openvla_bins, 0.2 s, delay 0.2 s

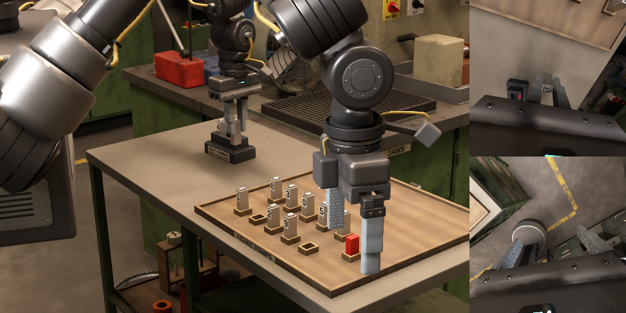R 141 100 908, 4 93 35, 20 34 -92, 110. L 4 -65 1674, 3 94 35, -80 23 -55, 19. Camera 1510, -4 -93 -35

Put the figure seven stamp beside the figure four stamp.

128 128 128 128 128 128 255 125 115 159 127 126 127 1
